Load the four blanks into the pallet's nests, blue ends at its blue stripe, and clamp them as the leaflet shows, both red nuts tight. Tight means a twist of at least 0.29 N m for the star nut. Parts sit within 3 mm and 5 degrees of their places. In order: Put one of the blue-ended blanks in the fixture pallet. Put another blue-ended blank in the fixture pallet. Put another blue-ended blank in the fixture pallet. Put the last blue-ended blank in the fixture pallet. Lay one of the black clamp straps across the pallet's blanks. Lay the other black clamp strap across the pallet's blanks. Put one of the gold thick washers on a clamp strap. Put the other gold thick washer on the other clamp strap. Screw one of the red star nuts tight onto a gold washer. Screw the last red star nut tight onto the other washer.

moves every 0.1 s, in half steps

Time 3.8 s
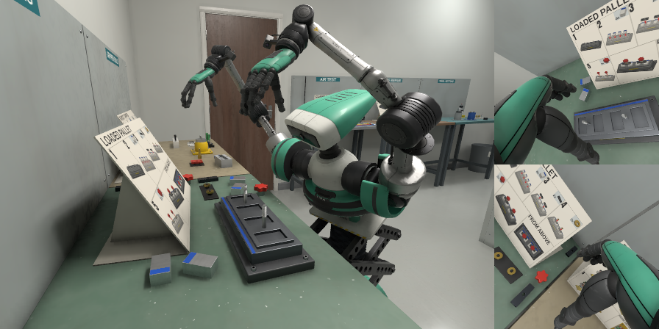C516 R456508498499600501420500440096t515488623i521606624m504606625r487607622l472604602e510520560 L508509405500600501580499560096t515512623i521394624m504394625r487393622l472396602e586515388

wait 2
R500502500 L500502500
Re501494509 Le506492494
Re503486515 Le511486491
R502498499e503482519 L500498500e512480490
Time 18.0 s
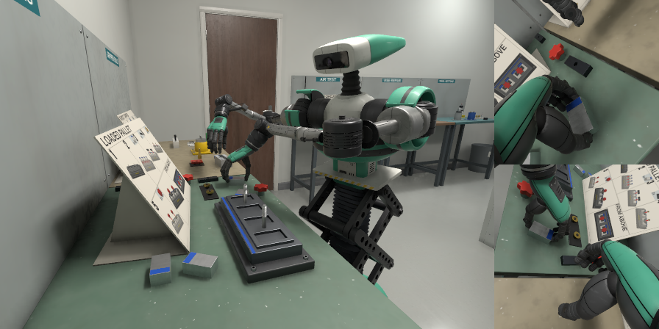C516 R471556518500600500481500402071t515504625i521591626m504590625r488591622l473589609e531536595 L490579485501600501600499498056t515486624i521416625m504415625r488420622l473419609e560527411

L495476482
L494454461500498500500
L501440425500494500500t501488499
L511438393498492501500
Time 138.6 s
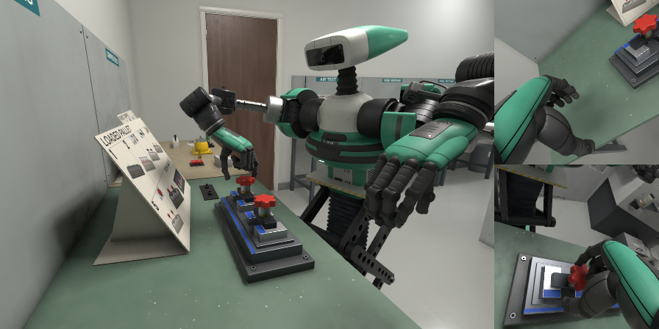C516 R493553412500600500599500489035t515514624i517585626m506544574r490540566l478539560e476506494 L555543335500600500596500528072t515497625i521410625m504409626r487409622l472408608e656523357

R498500461500496500500i497501499
R488500463i497498499
R480500470498496501500i497496499
R473500477498496501500i499494500
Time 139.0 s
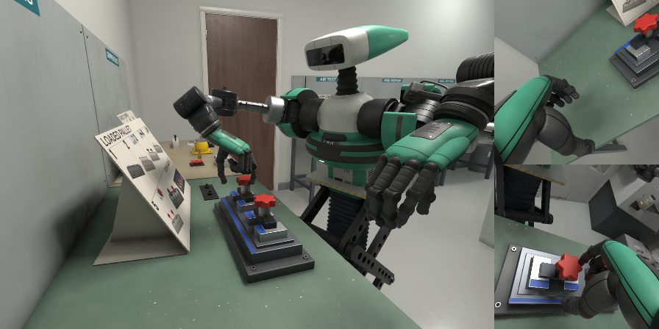C516 R491553405500600499600500492036t515514624i514586625m506544574r490540566l478539560e477507486 L555543335500600500596500528072t515497625i521410625m504409626r487409622l472408608e656523357

R469500489500496500500i499493500e506498477
R467500497500496500500i500492500e506494487
R469500511i501491500
R473500520501496502500i502491500
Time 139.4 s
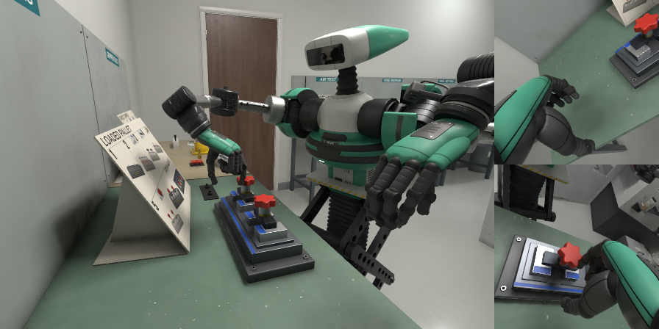C516 R485553405500600499600499494033t515514624i513581625m506544574r490540566l478539560e478507483 L555543335500600501596500528072t515497625i521410625m504409626r487409622l472408608e656523357

R481500529501496502500i502492500
R489500534500496500500i502495501
R499500534500496500500i502497501
R509500532500496500500i502499501
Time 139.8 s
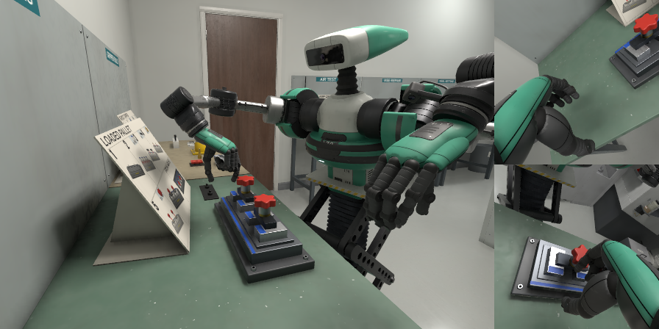C516 R483553411500600499600500497029t515514624i515573625m506544574r490540566l478539560e477507488 L554543335500600501596500528072t515497625i521410625m504409626r487409622l472408608e656523357

R520500527i501502500
R528500520500496500500i501505500
R533500510i500507500
R534500501i500509501e500492507
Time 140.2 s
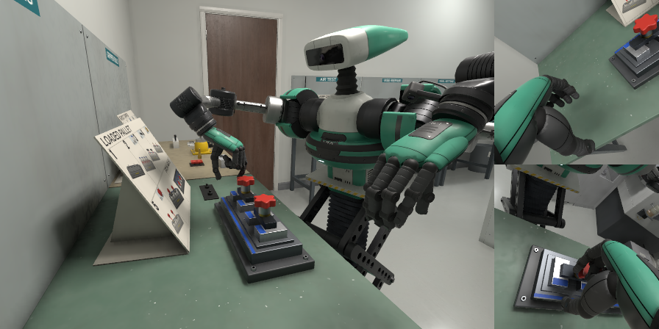C516 R488553415500600499600500499028t515514624i517572625m506544574r490540566l478539560e476508493 L554543335500600501596500528072t515497625i521410625m504409626r487409622l472408608e656523357

R533502488i499511501
R529502479i498511500
R523500473500500500500i498510500
R513500472
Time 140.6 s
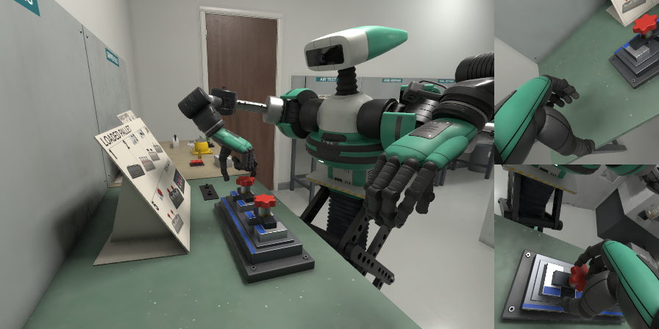C516 R493553412500600500600500500034t515514624i517583626m506544574r490540566l478539560e476507491 L554543335500600500596500528072t515497625i521410625m504409626r487409622l472408608e656523357

R506500477i497502499
R504498483t501504500i498504499
R509498492t501506500i499501500
R517498496t500505500
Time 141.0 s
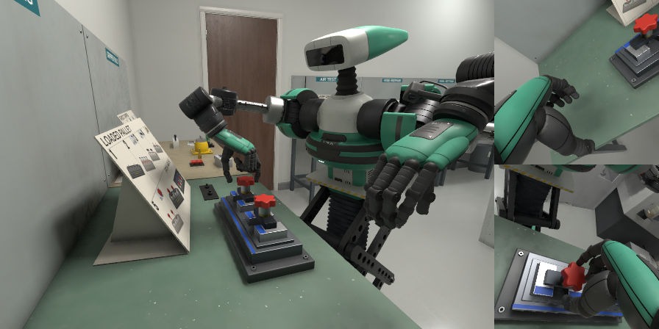C516 R495553409500600500600500499032t515518624i515587625m506544574r490540566l478539560e477507487 L554543335500600500596500528072t515497625i521410625m504409626r487409622l472408608e656523357

R518500498500500500500t500503500
R514500500t500504499i500492500r500500499
Rt500499500i500498500r499500500
Rt500498500i500494500r499500500
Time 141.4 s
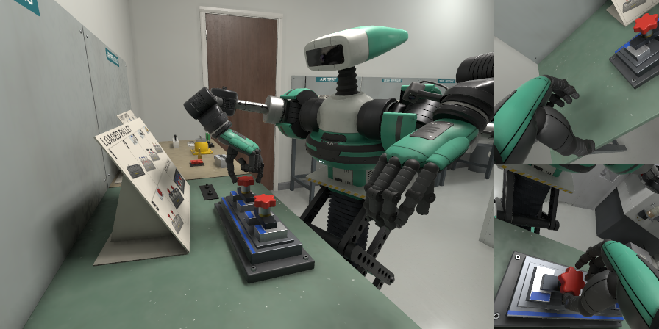C516 R497554409500600500600500500029t515519624i515583626m506544574r490540566l478539560e477507488 L554543335500600501596500528072t515497625i521410625m504409626r487409622l472408608e656523357

Rt500498500i500492500r500500501
Ri500488500
Rt500499500i500488500
Rt501510499i501491499m500500499r500500499l501500499
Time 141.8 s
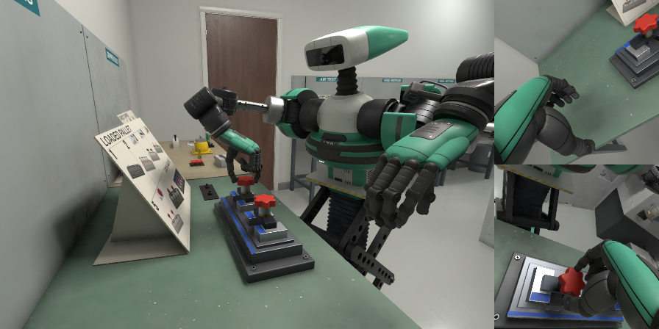C516 R497553409500600500600500500026t515518624i515574626m506544574r490540566l478539560e477507488 L555543335500600501596500528072t515497625i521410625m504409626r487409622l472408608e656523357

Rt502523495i502480494m500500497r500500497l501500498
Rt503535490i504470489l501500497
Rt503527492i503475491m500500497r500500497
Rt503524494i503476493m500500497r500500497l501500497
